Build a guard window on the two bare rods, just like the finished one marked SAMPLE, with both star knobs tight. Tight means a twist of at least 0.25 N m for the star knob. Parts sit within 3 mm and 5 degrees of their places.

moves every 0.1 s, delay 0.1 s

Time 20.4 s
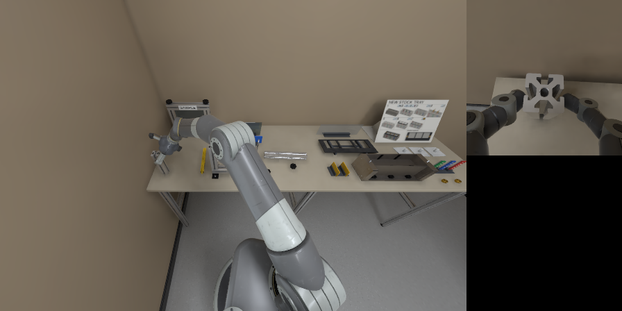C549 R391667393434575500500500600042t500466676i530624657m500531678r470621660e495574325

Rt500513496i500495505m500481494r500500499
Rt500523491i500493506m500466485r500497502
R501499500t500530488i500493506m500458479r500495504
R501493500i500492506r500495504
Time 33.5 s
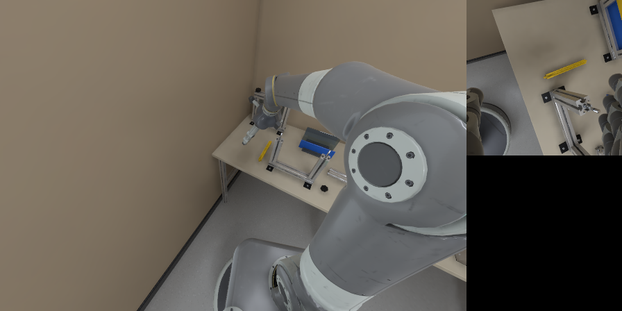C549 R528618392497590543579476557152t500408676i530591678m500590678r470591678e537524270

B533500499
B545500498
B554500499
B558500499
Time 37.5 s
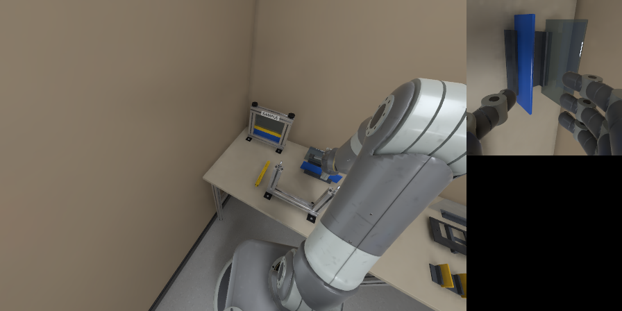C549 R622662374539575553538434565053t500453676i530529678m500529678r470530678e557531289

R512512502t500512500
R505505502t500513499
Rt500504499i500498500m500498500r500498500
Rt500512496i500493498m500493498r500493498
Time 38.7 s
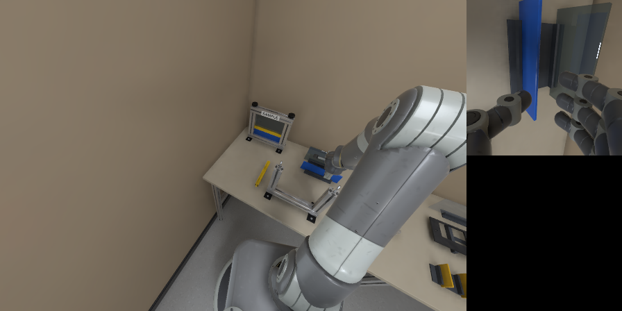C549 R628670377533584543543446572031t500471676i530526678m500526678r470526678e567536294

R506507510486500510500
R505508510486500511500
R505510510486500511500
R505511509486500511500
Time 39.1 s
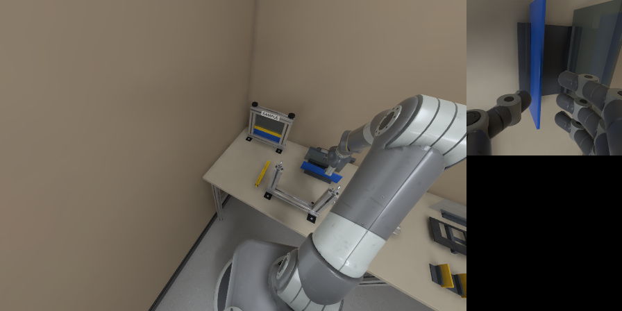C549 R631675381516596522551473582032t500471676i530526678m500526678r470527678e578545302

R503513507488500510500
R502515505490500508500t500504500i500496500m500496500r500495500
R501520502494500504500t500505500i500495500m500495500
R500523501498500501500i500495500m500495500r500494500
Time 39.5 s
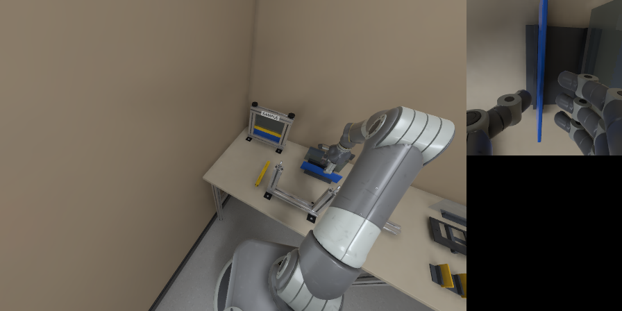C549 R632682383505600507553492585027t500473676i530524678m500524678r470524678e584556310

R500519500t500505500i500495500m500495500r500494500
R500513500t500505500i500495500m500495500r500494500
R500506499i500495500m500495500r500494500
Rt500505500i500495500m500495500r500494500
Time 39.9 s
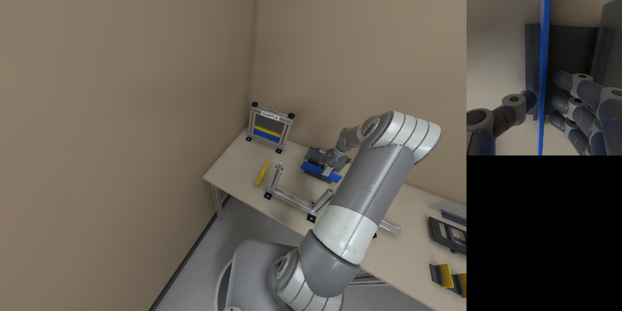C549 R631688383505600507553492585017t500478676i530519678m500519678r470518678e585559312

R500500500t500504500i500495500m500495500r500494500
Rt500504500i500495500m500495500r500494500
Rt500504500i500495500m500495500r500494500
Rt500504501i500495500m500495500r500495500
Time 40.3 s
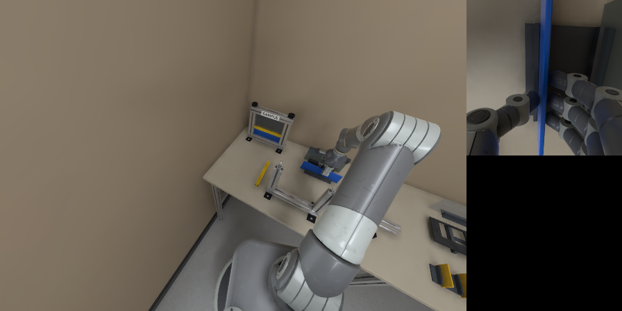C549 R632688383505600507553492585006t500483676i530513678m500512678r470511679e586559312

Rt500499500i500495500m500494500r500499499
Rt500506498i500497499m500497499r500495498
Rt500518491i500492496m500492496r500489495
R500496500t500529485i500488493m500488493r500484493
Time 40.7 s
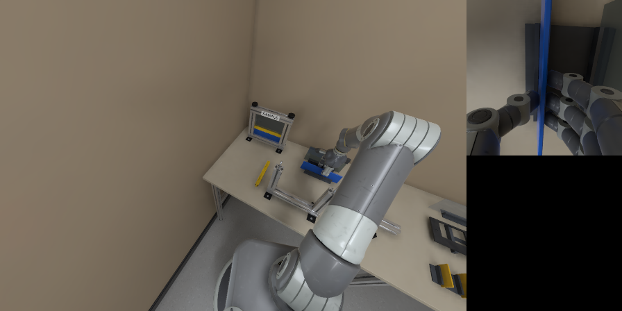C549 R632688383505600507553491585002t500483676i530509678m500509678r470509678e586559312

R500489500t500530483i500486493m500486493r500484492
R500479500t500529484m500486493r500483492
R500469500
R500469500
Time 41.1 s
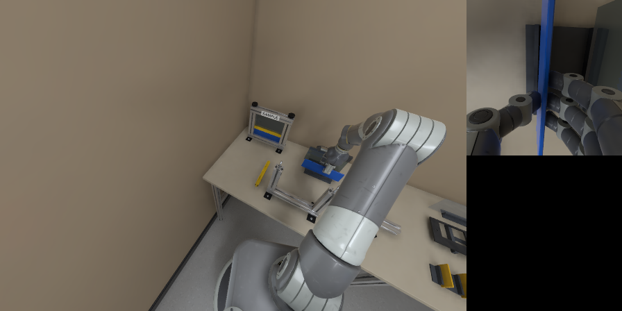C549 R632680383505600507553491585000t500486675i530509677m500509677r470508678e583555310

R500476500
R500487500
R500495500
hold
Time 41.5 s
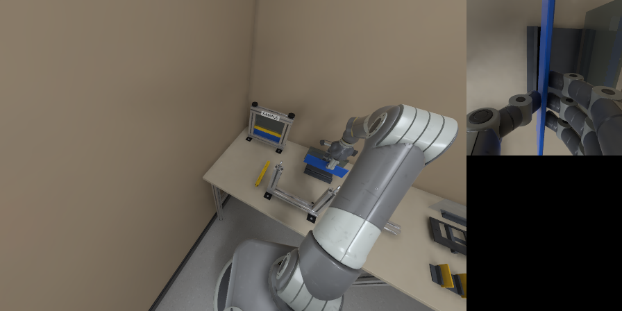C549 R632673383505600507553491585000t500486675i530509677m500509677r470508678e582552308

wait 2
R500499499
R496496497
R492491494
R484481488
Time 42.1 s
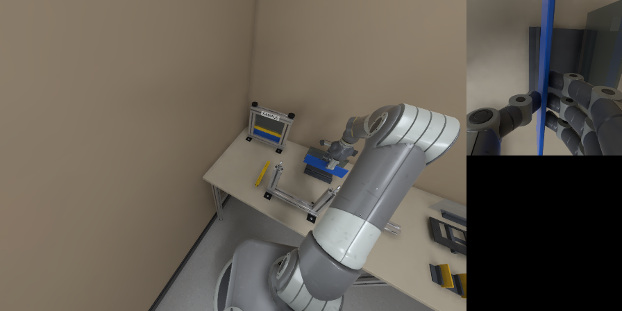C549 R630672382505600507553492585000t500486675i530509677m500509677r470508678e581551307

R477473482
R473468477
R471465476
R470465475
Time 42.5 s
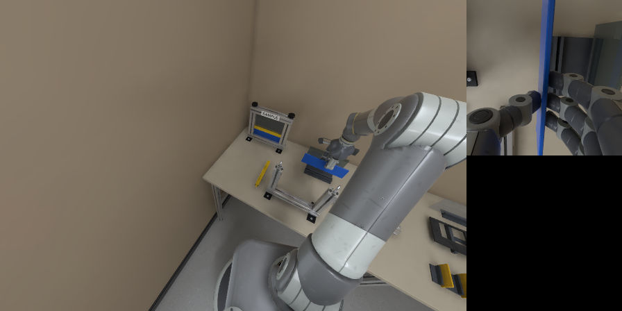C549 R620660374505600508553491584000t500486675i530509677m500509677r470508678e574541299

R470465475
R470464474499499500500
R470464475
R470465475
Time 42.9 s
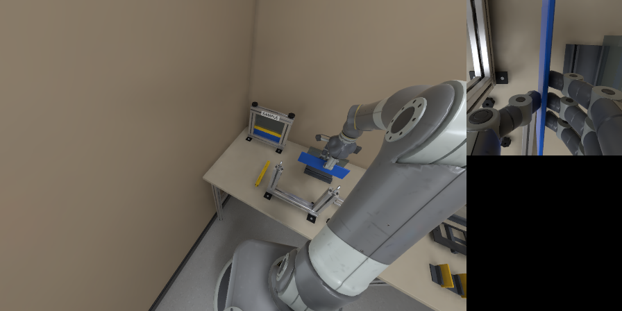C549 R607644363506600508552490585000t500486675i530509677m500509677r470508678e561530284

R470465474499500500500
R470465474
R469465474
R469467474
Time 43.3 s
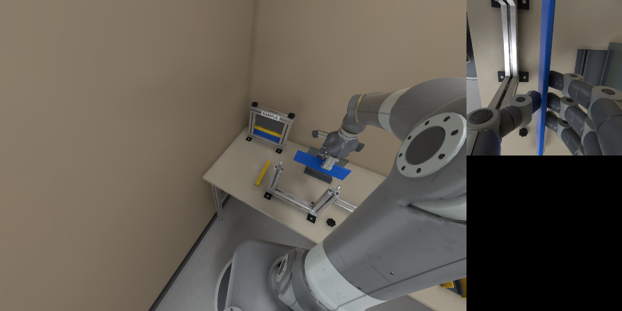C549 R594629351507599508552490585000t500486675i530509677m500509677r470508678e549524267

R471469475
R476475479500500500500
R482484485
R490498492
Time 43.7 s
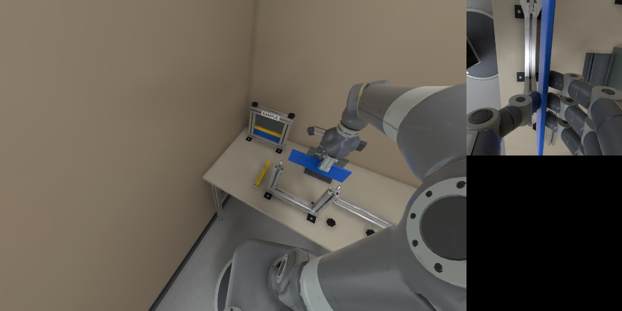C549 R583617342507599509552488585000t500486675i530509677m500509677r470508678e538522251

R496511497
R499522500499500501500
R500528500
R502525499
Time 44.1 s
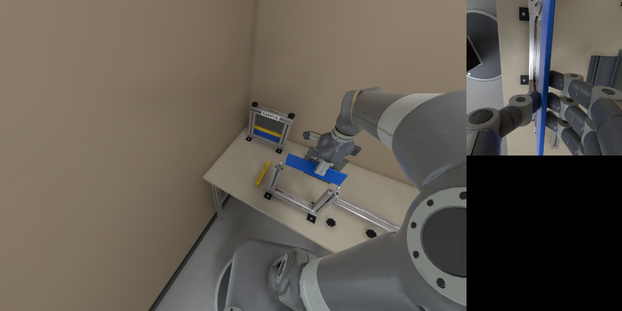C549 R580623340506599508552490585000t500486675i530510678m500509677r470508678e537522249

R504519498
R505511497
Rt500527486i500483492m500484493
hold
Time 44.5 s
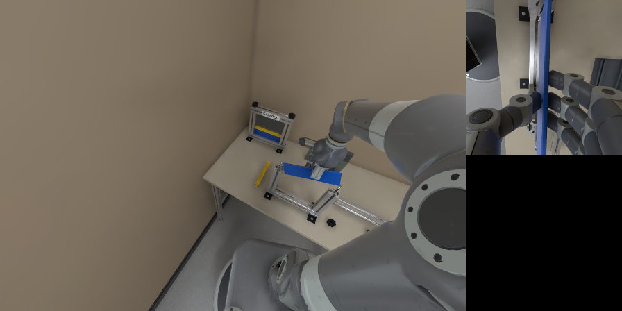C549 R580629341507599508551490585000t500487674i530510678m500509678r470508678e539522252

R506501496
R505500496
R503498498
R501496500
R501493501
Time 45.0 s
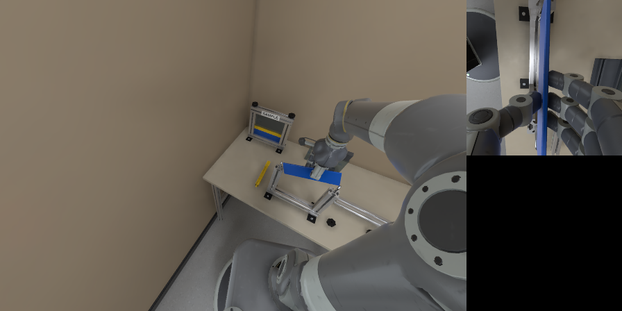C549 R579629341507599508552490585000t500487674i530510678m500509678r470509678e538522252

R501489502
R502484506
R502483508
R499488508
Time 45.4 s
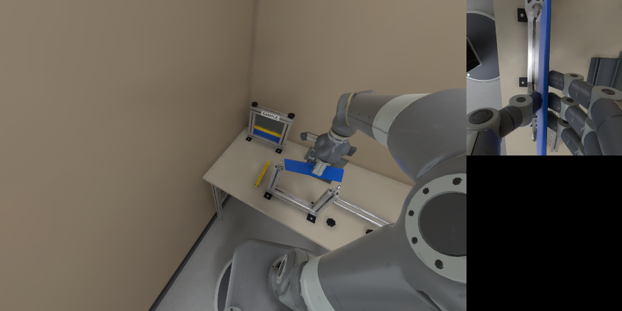C549 R580623343506599508552490585000t500487674i530510678m500509678r470509678e538522252

R496493508
R494497507
R493500505
hold
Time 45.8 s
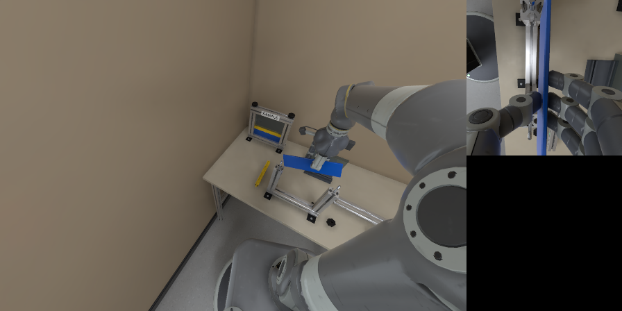C549 R578621346506600508552490585000t500487674i530510678m500509678r470509678e539522253

hold
R500499500
hold
R499500500
R499504499
R500507498
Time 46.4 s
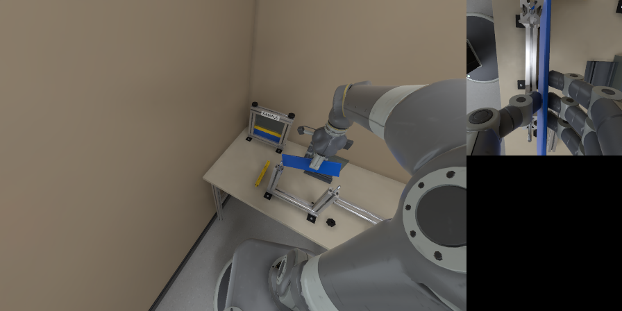C549 R577621346506599508552490585000t500487674i530510678m500509678r470509678e539522253

R502508497
R504508497
R505510496
R506512496
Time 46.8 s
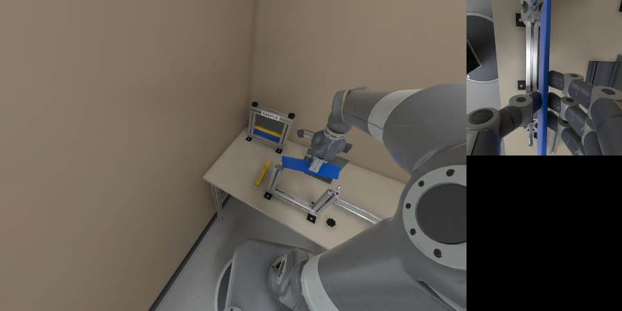C549 R578624345506599508552490585000t500487674i530510678m500509678r470509678e539522253

R505512497
R504512497
R504512497t500526487r500481491
R504510498
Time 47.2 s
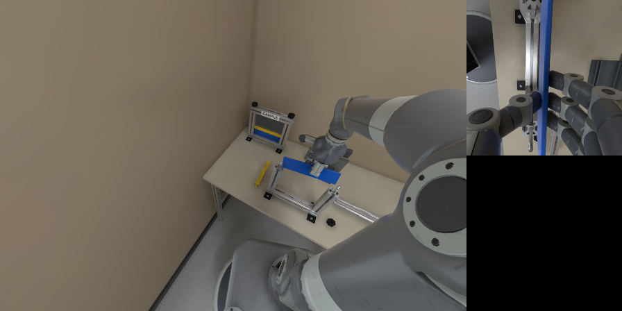C549 R580630344505600508552490585000t500487674i530509677m500509678r470509679e540522255

R503507499
R502505499
hold
R500499499
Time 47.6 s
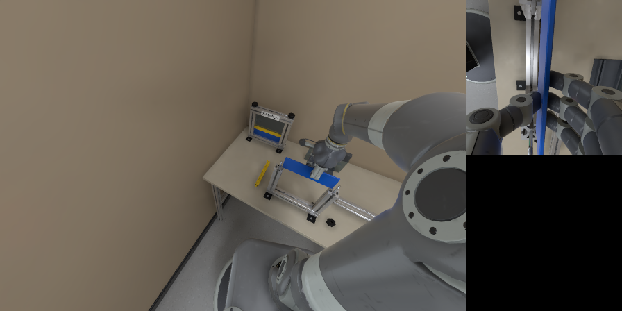C549 R581633343506600508552490585000t500487674i530509677m500508677r470508678e541522256

R499494499
R498491498
R499493498
hold
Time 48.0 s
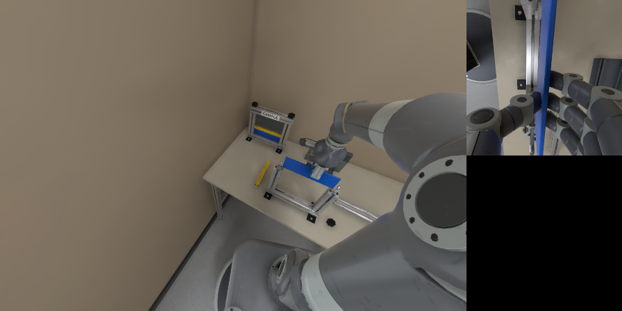C549 R581631342506599508552490585000t500487674i530509678m500508677r470507678e540522254

hold
hold
R499500498501500500500
R498500496502499501500
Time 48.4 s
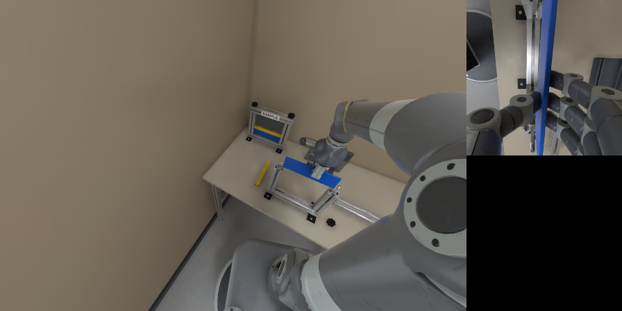C549 R581630342506599508552490585000t500487675i530509678m500509678r470508678e540522254

R497500494502498501500
R498501494502499501500
R499503497
R499505499
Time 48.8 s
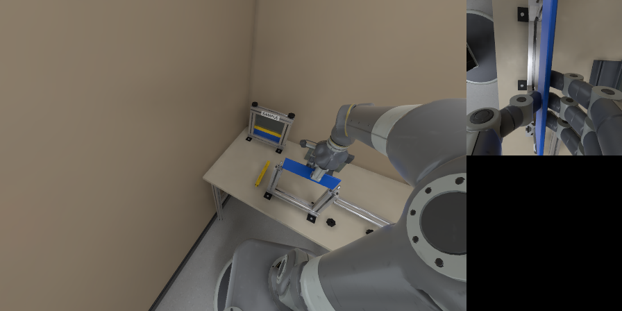C549 R580631340505599511551488585000t500487675i530510678m500509678r470508678e538522251

R500506500500499500500
R500506500
R500506500
R500506500
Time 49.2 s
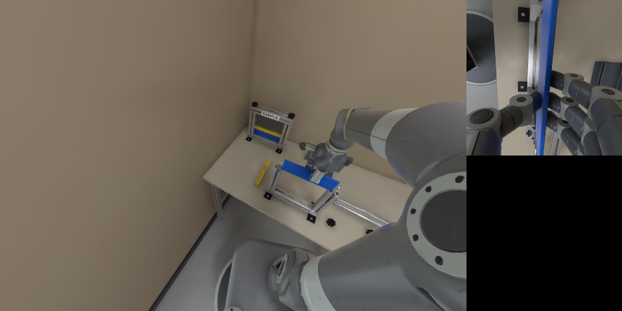C549 R580634340505599511550488586000t500487675i530510678m500509678r470508678e539522252

hold
hold
hold
R500505500
